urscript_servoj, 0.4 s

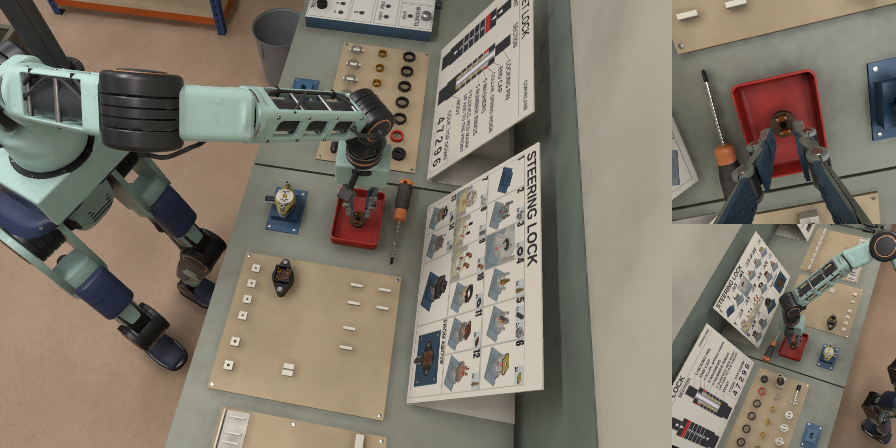R joints 5 64 51 86 -56 58 -51, 531 254 859, -1 0 -100, -92 -39 1, 24. Torso joints 397. Base. Camera 762 -244 1768, -24 42 -87, 87 50 0
servoj([0.0907, 1.1209, 0.8969, 1.5084, -0.9736, 1.0101, -0.8897])
rq_move(211)
set_torso([0.397])
set_base([0.000, 0.000, 0.0000])

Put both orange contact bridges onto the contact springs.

servoj([0.0869, 1.1295, 0.8849, 1.5127, -0.9855, 0.9893, -0.8813])
